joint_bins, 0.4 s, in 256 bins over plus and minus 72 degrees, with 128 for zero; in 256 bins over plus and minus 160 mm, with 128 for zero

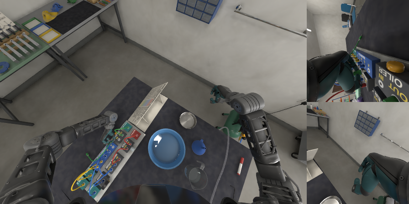R joints -7 45 6 127 34 -78 39, 469 -347 381, 4 16 -99, 97 -24 0, 12, tips 17 28 107, 17 66 107, 7 44 74, -10 41 66. L joints 36 44 -89 74 85 -103 136, 202 319 99, -70 -43 -57, 52 -85 0, 2, tips 16 -35 105, 19 -57 108, 7 -46 62, -11 -44 56. Torso joints 559. Base. Head 0 69. Camera 216 0 948, 36 0 -93, 0 -100 0

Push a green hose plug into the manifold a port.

128 128 128 128 128 128 128 31 128 128 128 128 128 128 128 128 128 128 128 128 122 128 127 128 128 131 127 0 127 134 132 127 122 133 128 128 128 128 128 127 128 128 128 128 128 128
